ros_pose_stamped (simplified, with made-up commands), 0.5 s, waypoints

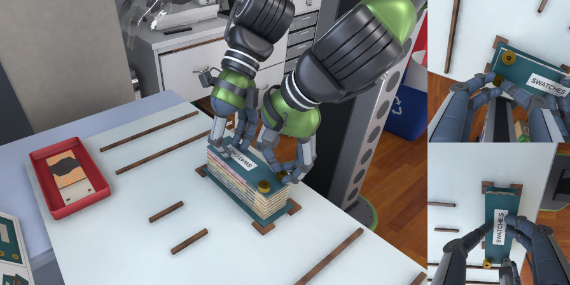R 463 117 100, 0 0 -100, -98 -18 0, 20, tips 0 -19 146, 12 18 147, -12 18 146. L 434 218 94, 0 2 -100, 29 -96 -2, 0, tips 0 11 144, 12 -12 147, -12 0 141. Base. Camera 748 465 446, -46 -66 -60, -81 59 -3
right_pose: {position: {x: 0.4630, y: 0.1172, z: 0.1001}, orientation: {x: -0.768, y: 0.641, z: -0.001, w: 0.001}}
right_gripper: {position: 0.0198}
right_thumb: {thumb_x: 0.0000, thumb_y: -0.0190, thumb_z: 0.1458}
right_index: {index_x: 0.0115, index_y: 0.0177, index_z: 0.1467}
right_middle: {middle_x: -0.0115, middle_y: 0.0180, middle_z: 0.1461}
left_pose: {position: {x: 0.4335, y: 0.2180, z: 0.0942}, orientation: {x: -0.989, y: -0.145, z: 0.001, w: 0.010}}
left_gripper: {position: 0.0000}
left_thumb: {thumb_x: 0.0000, thumb_y: 0.0106, thumb_z: 0.1440}
left_index: {index_x: 0.0115, index_y: -0.0123, index_z: 0.1470}
left_middle: {middle_x: -0.0115, middle_y: 0.0003, middle_z: 0.1409}
base: {forward: 0.0000, left: 0.0000, turn_left: 0.000}

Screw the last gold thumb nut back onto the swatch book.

right_pose: {position: {x: 0.4630, y: 0.1173, z: 0.1000}, orientation: {x: -0.768, y: 0.641, z: -0.001, w: 0.001}}
right_gripper: {position: 0.0200}
right_thumb: {thumb_x: 0.0000, thumb_y: -0.0195, thumb_z: 0.1458}
right_index: {index_x: 0.0115, index_y: 0.0181, index_z: 0.1471}
right_middle: {middle_x: -0.0115, middle_y: 0.0184, middle_z: 0.1462}
left_pose: {position: {x: 0.4330, y: 0.2210, z: 0.0945}, orientation: {x: -0.999, y: 0.052, z: 0.002, w: 0.008}}
left_thumb: {thumb_x: 0.0000, thumb_y: -0.0081, thumb_z: 0.1347}
left_index: {index_x: 0.0115, index_y: 0.0063, index_z: 0.1385}
left_middle: {middle_x: -0.0115, middle_y: 0.0009, middle_z: 0.1404}
